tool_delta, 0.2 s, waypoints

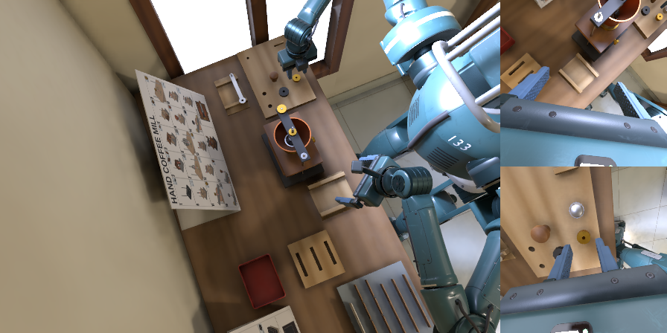R 47 1173 693, 0 100 0, 93 0 37, 40. L 169 1003 279, -41 87 27, 55 0 84, 110. Base. Camera 1241, -8 95 31, 100 9 0

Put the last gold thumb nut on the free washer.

R502501526500500501500 L501500501500499500500 B500500500
